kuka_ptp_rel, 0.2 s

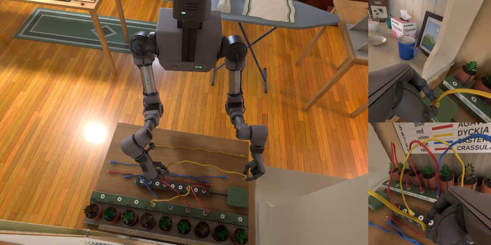R joints 27 -9 103 27 -99 28, 560 -80 146, -21 66 -72, 97 8 -21, 0, tips 8 39 123, 21 55 126, 5 45 63, -12 43 56, -28 40 50. L joints 16 10 115 6 -86 75, 577 302 152, 44 -53 -73, -59 -78 21, 0, tips 15 -35 124, 21 -55 125, 5 -44 63, -12 -43 56, -28 -41 51. Torso joints 458. Base. Camera 852 -20 1158, -48 2 -87, -3 100 3

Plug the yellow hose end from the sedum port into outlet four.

R: GRIP(0.4)
